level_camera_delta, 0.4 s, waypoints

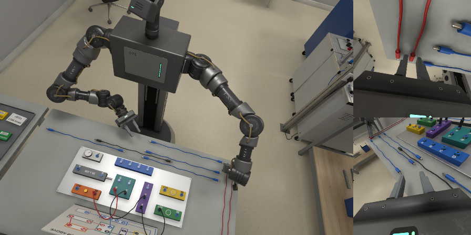R -69 1096 586, 60 50 -62, -72 0 -69, 39. L 492 1142 428, 11 87 49, -97 0 22, 22. Base. Camera 1986, 13 83 54, 99 -16 0

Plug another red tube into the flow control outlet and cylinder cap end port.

R500500500 L501508499499500500499 B500500500
